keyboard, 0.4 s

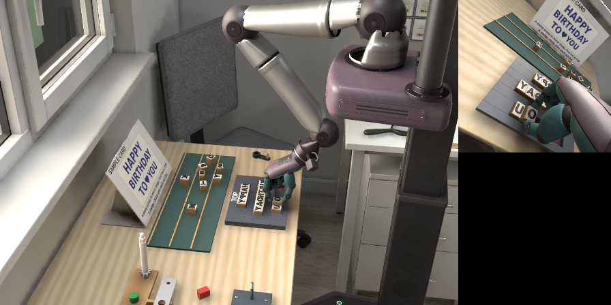R 134 949 1344, 0 100 0, -99 0 15, 11, tips 15 29 124, 15 65 125, 6 45 63, -10 42 56, -22 42 51. Base. Camera 986, 0 51 86, 100 0 0

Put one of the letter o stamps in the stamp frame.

> f2 s1 x11
